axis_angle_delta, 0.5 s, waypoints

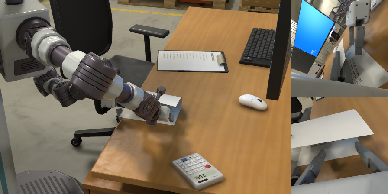R 428 -356 16, 54 55 -64, 71 -70 0, 90. L 387 -281 78, 70 -71 0, -22 -23 -95, 2. Camera -318 -1574 913, 43 76 -50, 87 -49 0

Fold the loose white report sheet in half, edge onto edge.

right position: -0.1 -0.2 0.1; rotation: -0.37 0.63 -0.68 0.6; gripper: 9.0
left position: -0.8 -0.9 -3.0; rotation: 0.70 -0.71 0.01 18.5; gripper: 0.0
